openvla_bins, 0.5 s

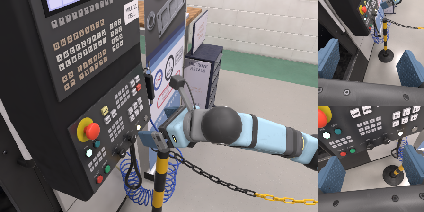R -1 49 609, -71 6 70, 59 -50 63, 94. L -133 179 49, 7 -31 95, 90 43 8, 94. Camera 1683, 0 -80 -59

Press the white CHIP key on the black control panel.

done
